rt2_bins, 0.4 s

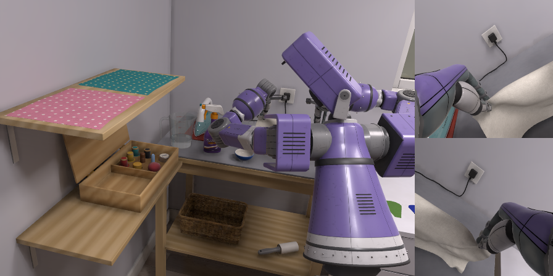R 558 -149 143, 19 -7 -98, 92 -33 20, 0, tips 13 42 124, 21 46 124, 6 50 126, -12 46 122. L 640 82 142, 20 -4 -98, -95 24 -20, 0, tips 17 -39 125, 20 -54 126, 3 -51 126, -13 -47 121. Base. Camera -860 556 676, 91 -12 -40, -11 -99 6

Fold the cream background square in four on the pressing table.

0 106 136 108 130 133 128 255 128 128 128 128 128 128 128 128 128 128 128 128 107 136 109 130 133 128 255 128 128 128 128 128 128 128 128 128 128 128 128 128 128 128
